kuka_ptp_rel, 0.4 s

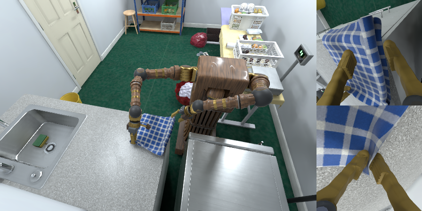R joints 116 71 63 91 -95 -59 111, 558 -484 946, 50 -4 -87, 87 1 50, 3. L joints 120 -11 69 88 -50 -35 76, 342 -246 965, -6 -55 -83, 9 83 -55, 47. Torso joints 331. Camera 876 -213 1796, -58 -17 -79, -23 97 -4

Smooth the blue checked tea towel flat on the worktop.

R: PTP_REL {A1 -0.13, A2 0.16, A3 -0.04, A4 -0.05, A5 0.05, A6 0.22, A7 -0.18}
R: GRIP(0.0)
L: PTP_REL {A1 -6.61, A2 -2.93, A3 5.68, A4 -5.84, A5 -10.30, A6 -10.47, A7 5.08}
L: GRIP(35.8)
SET_torso({t1 0.9})
